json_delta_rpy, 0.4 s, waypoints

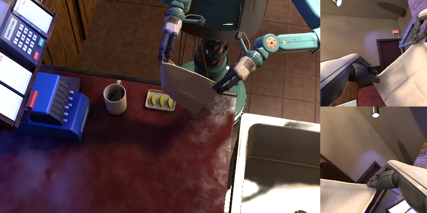R 606 -140 332, 81 -11 -57, 57 -8 82, 0, tips 12 49 123, 21 44 123, 4 58 125. L 619 38 231, 48 -68 -56, -78 -4 -62, 0, tips 15 -42 126, 22 -53 127, 4 -50 126. Camera 1523 4 1612, -50 -9 -86, -17 99 0

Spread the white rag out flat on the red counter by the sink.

{"right": {"position": {"x": -4.8, "y": 1.7, "z": -3.2}, "rotation": {"roll": -0.1, "pitch": 0.0, "yaw": 15.5}, "thumb": {"thumb_x": 7.5, "thumb_y": 32.4, "thumb_z": -18.0}, "index": {"index_x": -3.0, "index_y": -19.6, "index_z": -11.2}, "middle": {"middle_x": 0.5, "middle_y": -12.9, "middle_z": -5.1}}, "left": {"position": {"x": -10.2, "y": 25.3, "z": 48.9}, "rotation": {"roll": 14.1, "pitch": -10.7, "yaw": 3.0}, "thumb": {"thumb_x": 5.1, "thumb_y": -41.5, "thumb_z": -21.6}, "index": {"index_x": -4.5, "index_y": 28.5, "index_z": -14.9}, "middle": {"middle_x": 0.9, "middle_y": 13.8, "middle_z": -9.1}}}
